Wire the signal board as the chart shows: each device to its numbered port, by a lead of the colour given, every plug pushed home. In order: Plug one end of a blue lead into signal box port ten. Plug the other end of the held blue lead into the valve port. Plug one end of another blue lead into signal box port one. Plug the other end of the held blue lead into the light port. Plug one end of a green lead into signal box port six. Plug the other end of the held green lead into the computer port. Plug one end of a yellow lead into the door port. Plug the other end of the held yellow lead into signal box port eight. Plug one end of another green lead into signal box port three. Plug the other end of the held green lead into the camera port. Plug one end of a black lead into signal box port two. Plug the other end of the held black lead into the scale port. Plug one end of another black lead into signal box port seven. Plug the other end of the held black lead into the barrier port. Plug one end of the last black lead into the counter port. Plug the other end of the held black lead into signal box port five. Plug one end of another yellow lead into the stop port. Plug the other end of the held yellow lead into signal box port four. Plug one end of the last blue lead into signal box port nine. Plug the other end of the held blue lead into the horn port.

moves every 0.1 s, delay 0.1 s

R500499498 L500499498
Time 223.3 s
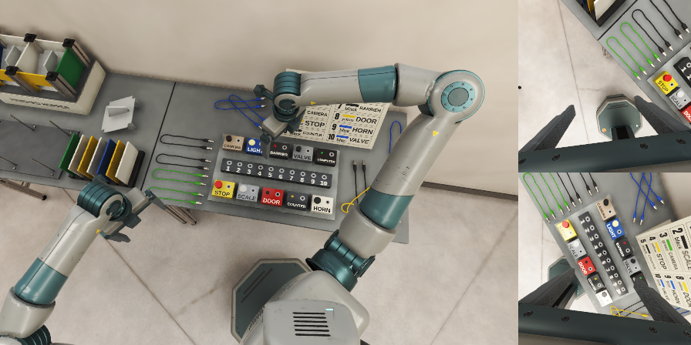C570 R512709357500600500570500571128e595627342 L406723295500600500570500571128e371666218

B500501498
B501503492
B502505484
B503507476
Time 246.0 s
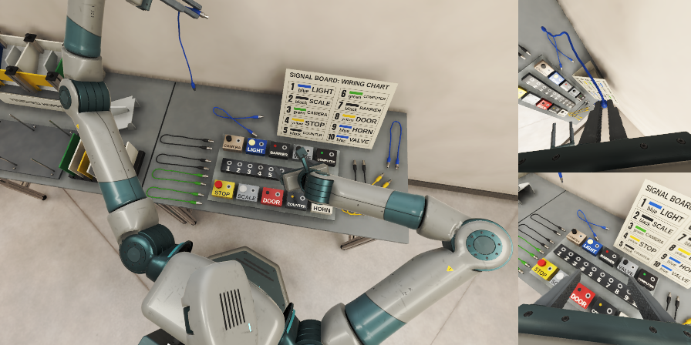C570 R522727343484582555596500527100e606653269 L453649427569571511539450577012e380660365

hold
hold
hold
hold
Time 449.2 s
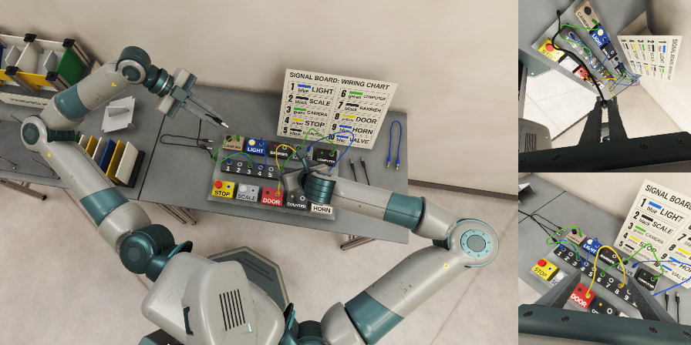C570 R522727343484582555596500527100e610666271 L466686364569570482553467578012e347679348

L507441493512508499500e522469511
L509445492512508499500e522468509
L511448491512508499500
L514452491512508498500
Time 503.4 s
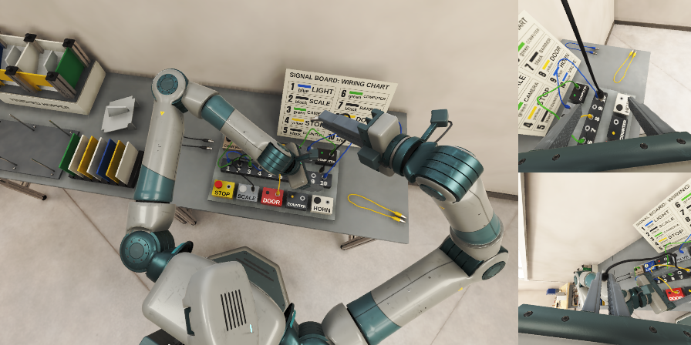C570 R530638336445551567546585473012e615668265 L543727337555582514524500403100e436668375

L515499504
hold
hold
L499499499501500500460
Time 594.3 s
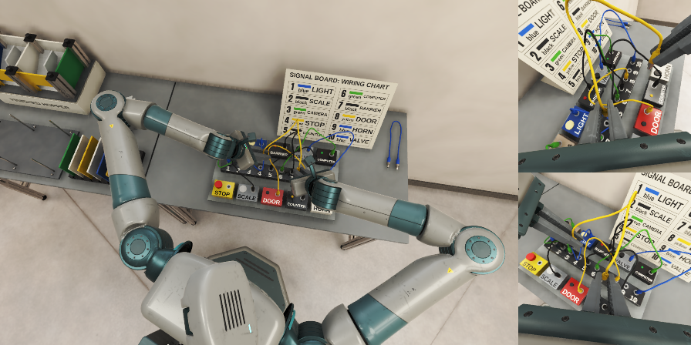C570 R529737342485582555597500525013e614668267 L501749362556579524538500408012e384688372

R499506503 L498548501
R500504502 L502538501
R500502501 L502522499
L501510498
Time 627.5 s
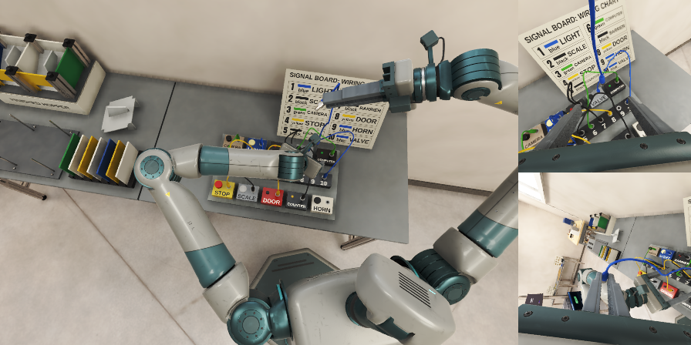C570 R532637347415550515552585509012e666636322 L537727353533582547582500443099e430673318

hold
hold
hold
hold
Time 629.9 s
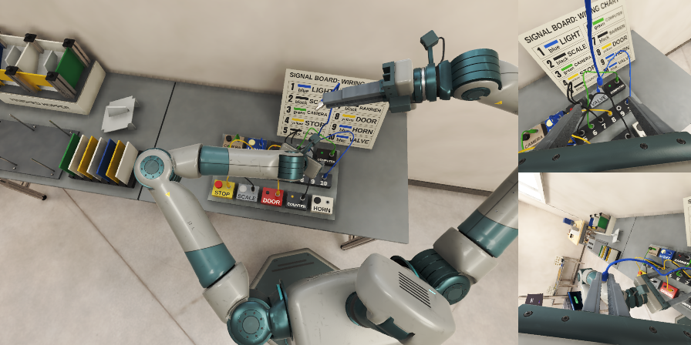C570 R532637347415550515552585509012e666636322 L537727353533582547582500443099e430673318

hold
hold
hold
hold
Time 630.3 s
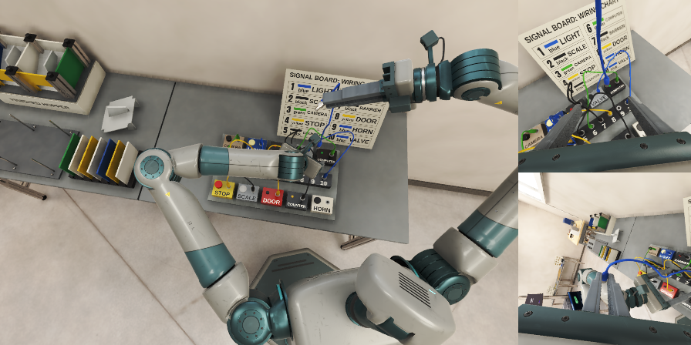C570 R532637347415550515552585509012e666636322 L537727353533582547582500443099e430673318

hold
hold
hold
hold
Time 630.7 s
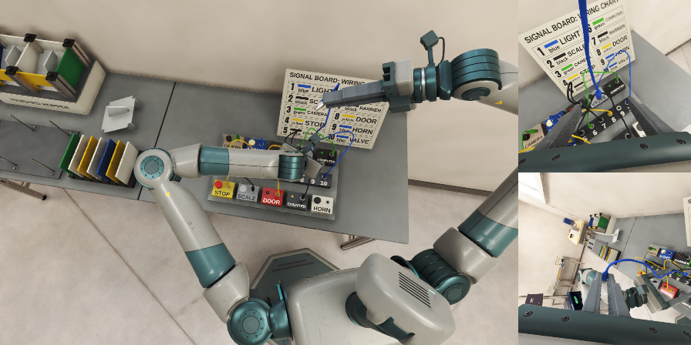C570 R532637347415550515552585509012e666636322 L537727353533582547582500443099e430673318

hold
hold
hold
hold
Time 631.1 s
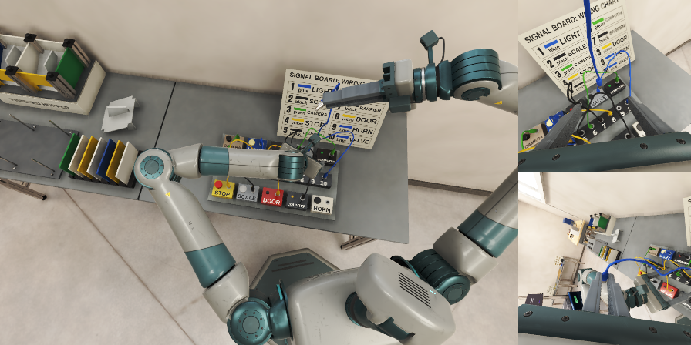C570 R532637347415550515552585509012e666636322 L537727353533582547582500443099e430673318

hold
hold
hold
hold
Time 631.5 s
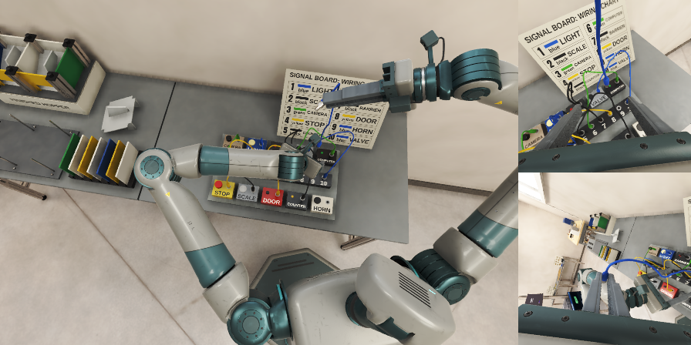C570 R532637347415550515552585509012e666636322 L537727353533582547582500443099e430673318

hold
hold
hold
hold
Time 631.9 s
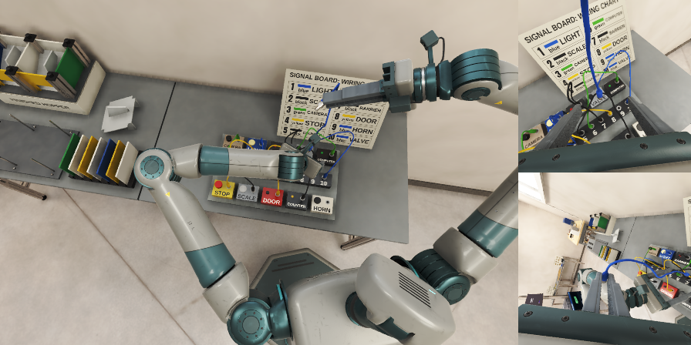C570 R532637347415550515552585509012e666636322 L537727353533582547582500443099e430673318

hold
hold
hold
hold
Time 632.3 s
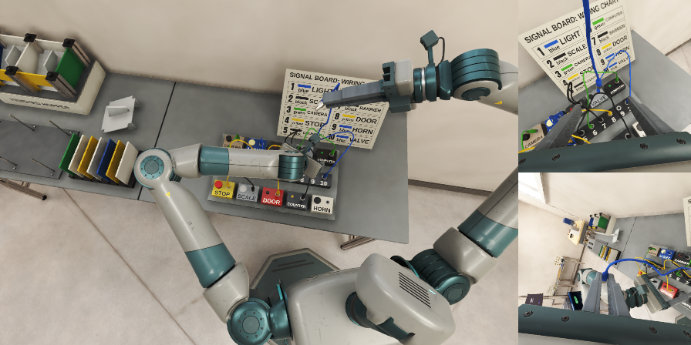C570 R532637347415550515552585509012e666636322 L537727353533582547582500443099e430673318

hold
hold
hold
hold
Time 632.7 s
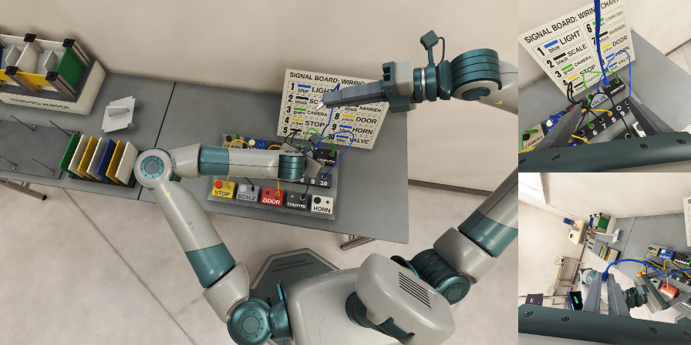C570 R532637347415550515552585509012e666636322 L537727353533582547582500443099e430673318

hold
hold
hold
hold
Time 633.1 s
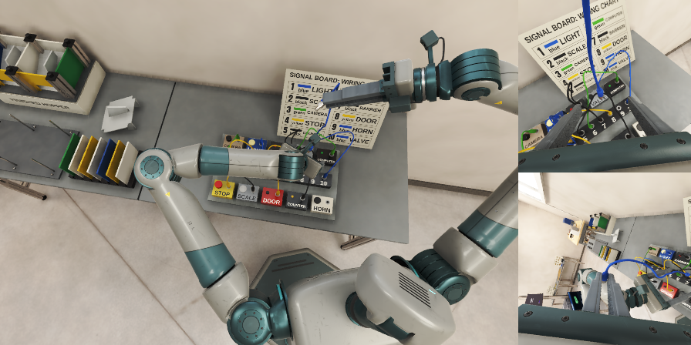C570 R532637347415550515552585509012e666636322 L537727353533582547582500443099e430673318

hold
hold
hold
hold
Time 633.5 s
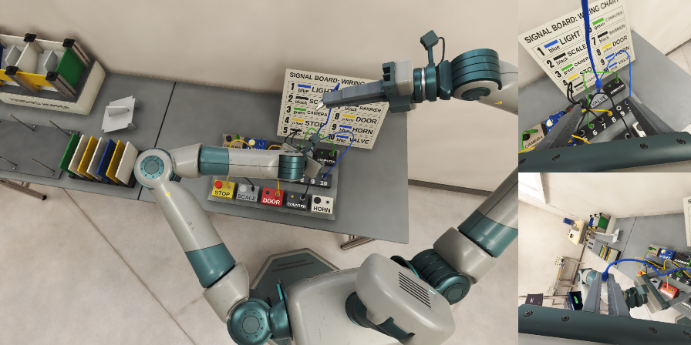C570 R532637347415550515552585509012e666636322 L537727353533582547582500443099e430673318

hold
hold
hold
hold
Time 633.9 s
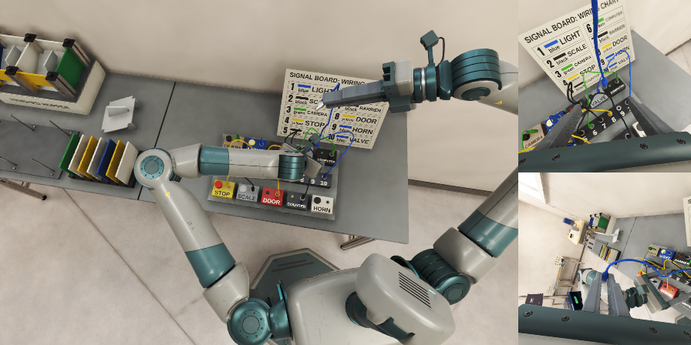C570 R532637347415550515552585509012e666636322 L537727353533582547582500443099e430673318

hold
hold
hold
hold
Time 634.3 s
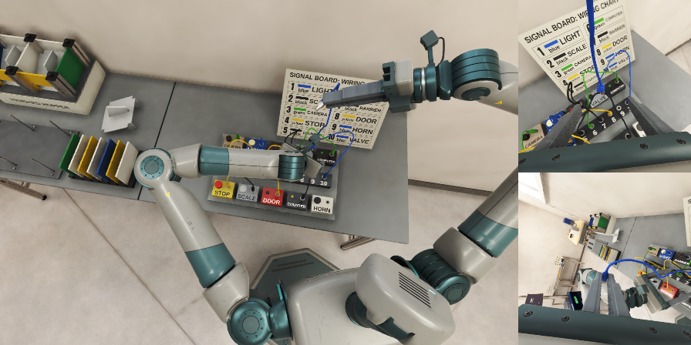C570 R532637347415550515552585509012e666636322 L537727353533582547582500443099e430673318

hold
hold
hold
hold
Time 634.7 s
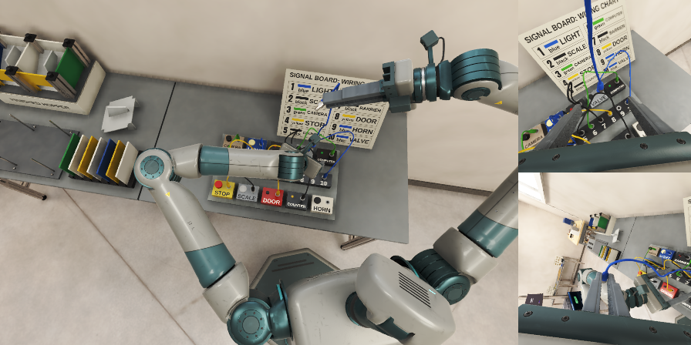C570 R532637347415550515552585509012e666636322 L537727353533582547582500443099e430673318

hold
hold
hold
hold
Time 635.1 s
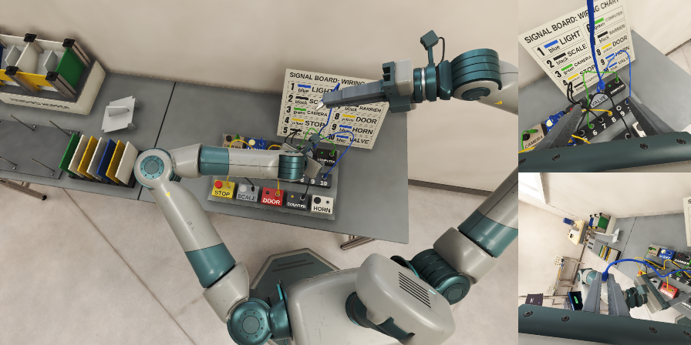C570 R532637347415550515552585509012e666636322 L537727353533582547582500443099e430673318

hold
hold
hold
hold
hold
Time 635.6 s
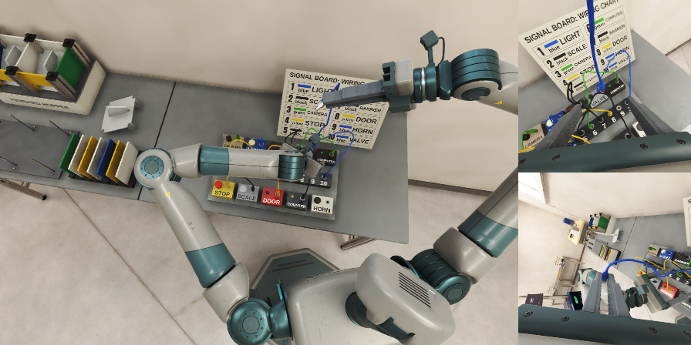C570 R532637347415550515552585509012e666636322 L537727353533582547582500443099e430673318

hold
hold
hold
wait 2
L503500504
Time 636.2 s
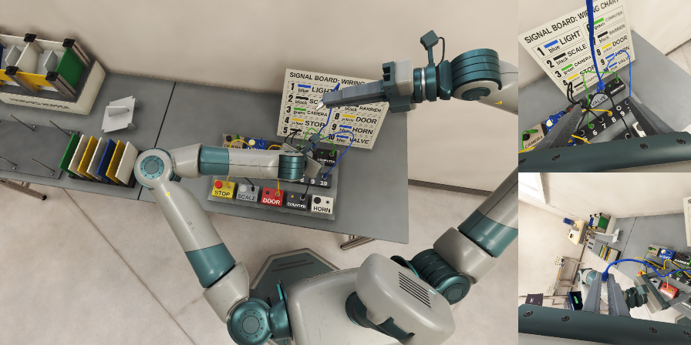C570 R532637347415550515552585509012e666636322 L537727353533582547582500443099e430673318

L507501510
L513503520
L518503527
L518502526
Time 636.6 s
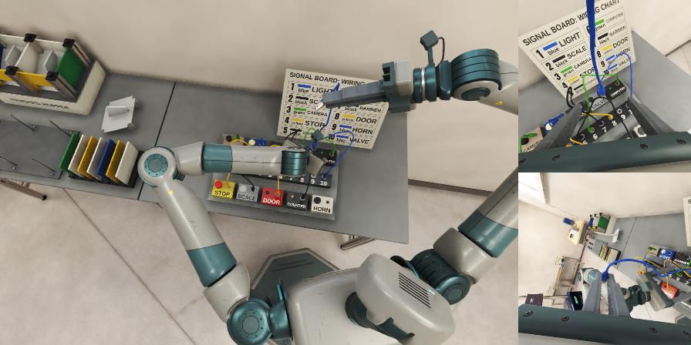C570 R532637347415550515552585509012e666636322 L539728357533582547582500443099e432674320

L515501521
R499499498 L509500513
hold
hold
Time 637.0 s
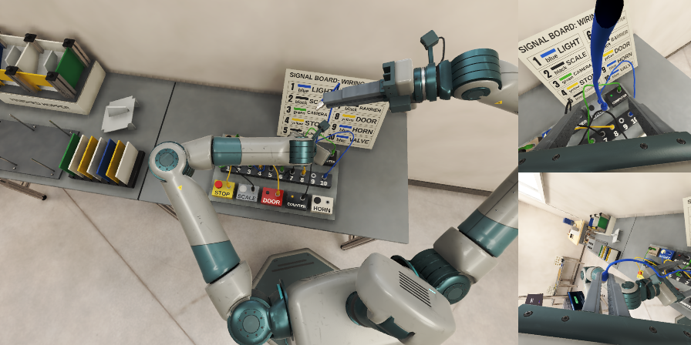C570 R532637347415550515552585509012e666636322 L544728364533582547582500443099e438675323

L500499499500500500460
L500499499500500500460
L500499499500500500460
L499498499500500500460
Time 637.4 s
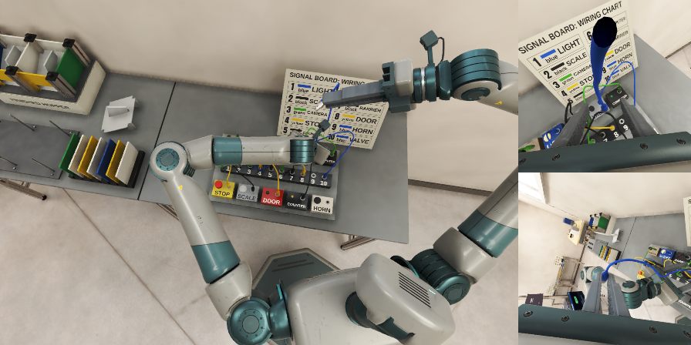C570 R532637347415550515552585509012e666636322 L544728365533582547582500443058e438675324

L499498498500500500460
L499499498500500500471
hold
hold
